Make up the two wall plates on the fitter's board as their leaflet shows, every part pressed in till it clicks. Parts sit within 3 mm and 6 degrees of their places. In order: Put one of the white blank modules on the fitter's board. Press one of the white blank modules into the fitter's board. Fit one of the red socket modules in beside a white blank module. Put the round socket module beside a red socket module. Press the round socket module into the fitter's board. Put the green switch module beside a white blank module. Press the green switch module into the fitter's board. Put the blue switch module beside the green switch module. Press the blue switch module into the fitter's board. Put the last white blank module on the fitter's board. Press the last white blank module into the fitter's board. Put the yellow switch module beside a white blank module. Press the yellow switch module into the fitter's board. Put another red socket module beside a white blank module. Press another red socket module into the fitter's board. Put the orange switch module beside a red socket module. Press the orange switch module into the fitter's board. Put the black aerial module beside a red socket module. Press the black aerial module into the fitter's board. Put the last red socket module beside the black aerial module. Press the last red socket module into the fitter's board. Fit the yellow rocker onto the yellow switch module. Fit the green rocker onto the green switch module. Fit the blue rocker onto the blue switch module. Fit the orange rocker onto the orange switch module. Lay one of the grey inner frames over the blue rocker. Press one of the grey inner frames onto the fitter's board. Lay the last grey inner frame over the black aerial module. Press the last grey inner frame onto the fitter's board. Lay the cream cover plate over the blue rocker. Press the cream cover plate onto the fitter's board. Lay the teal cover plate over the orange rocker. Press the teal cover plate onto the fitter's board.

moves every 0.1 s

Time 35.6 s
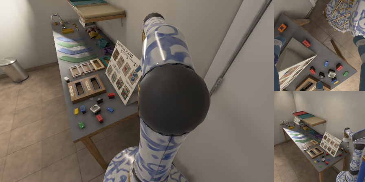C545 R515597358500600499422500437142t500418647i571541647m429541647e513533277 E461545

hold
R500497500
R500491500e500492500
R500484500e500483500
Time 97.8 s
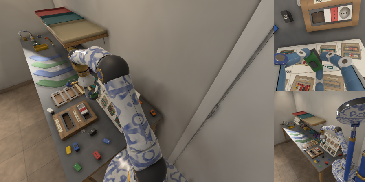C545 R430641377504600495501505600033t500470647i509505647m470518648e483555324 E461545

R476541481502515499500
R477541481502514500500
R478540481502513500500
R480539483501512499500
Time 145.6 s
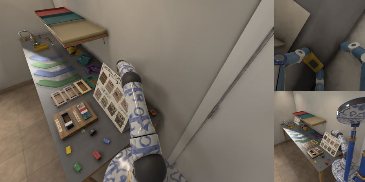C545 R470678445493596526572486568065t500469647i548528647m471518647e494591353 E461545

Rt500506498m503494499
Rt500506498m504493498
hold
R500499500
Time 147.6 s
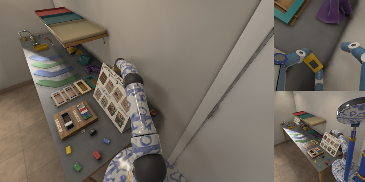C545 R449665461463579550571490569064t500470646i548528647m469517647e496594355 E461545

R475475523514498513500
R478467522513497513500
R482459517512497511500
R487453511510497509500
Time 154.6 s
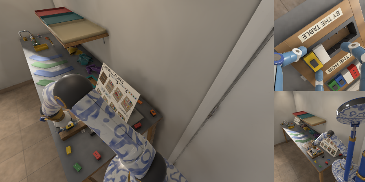C545 R393672346484595525538482591073t500463647i549528647m465520648e459559305 E461545

R502486499496492496500t500499500m500500499
R503490498493488493500t500496500
R502493498492487492500e508506522
R503493497491486492500t500497500
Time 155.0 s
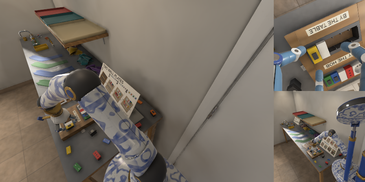C545 R395667345490599514520488597074t500460647i549528647m465520647e463559312 E461545

R503493498491486493500t500498500
R503494498492488493500
R502495498493490494500
R501497498495493496500
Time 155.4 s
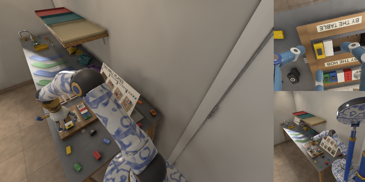C545 R396665344498600502502498600075t500459647i549528647m465520647e464562318 E461545

hold
R500499500499499499500
hold
hold
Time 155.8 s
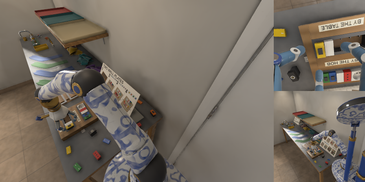C545 R396665343500600500501500600075t500459647i549528647m465520647e463563319 E461545

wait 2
Rt500478500i485491500m509495501
Ri492495503m507496503
Ri493496504m507496503
Ri493496503m507496502
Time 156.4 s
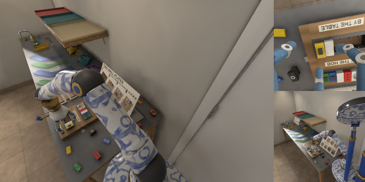C545 R396665343500600500501500600078t500439647i540523649m471517649e463563319 E461545

Rt500498500i490495502m510495500
Ri488493500m511494499
Ri488493499m512493498
Ri488493499m512493497
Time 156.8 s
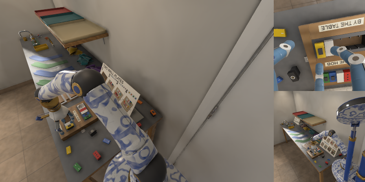C545 R396665343500600500501500600061t500437647i528516650m482510649e463563319 E461545

Ri488493499
Ri488493498
Ri488493497
Ri491495497
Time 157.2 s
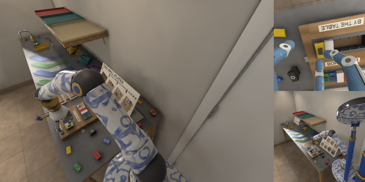C545 R396665343500600500501500600044t500436647i514508649m491506647e463563319 E461545

hold
hold
hold
hold
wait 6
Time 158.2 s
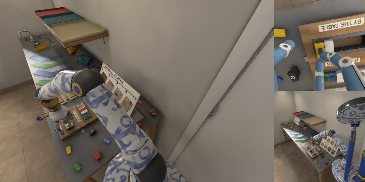C545 R396665343500600500501500600040t500436647i509505647m491505647e463563319 E461545

R500505500
R500510500
R500511500
R501510500
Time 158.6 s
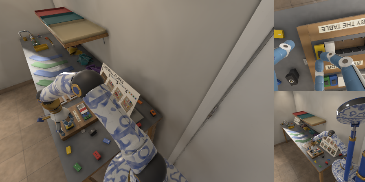C545 R396669343500600500501500600040t500436647i509505647m491505647e462565319 E461545

R501509500
R500507500
R499506500
R500507500m502499500
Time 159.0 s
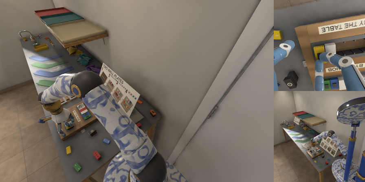C545 R395671344500600500501500600040t500436647i508504646m490505647e461566320 E461545

R500508500i500501502m503499499
R500510499i500502503m505499499
R500511499m506499499
R500510499i501503503m507498498
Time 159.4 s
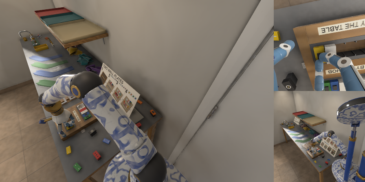C545 R395673344499600501501499600039t500436647i507504646m490505648e461567320 E461545

Ri503504503m509497496
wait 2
R501499498
R504489497
R514485491i500500499m500499499
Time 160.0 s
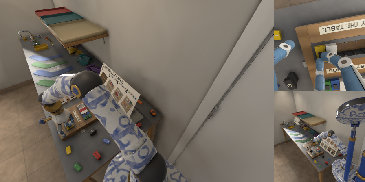C545 R397671343500600500501500600038t500436647i510507649m496504645e462565319 E461545

R524488485
R524496486m495502502
R518502490
R510503495
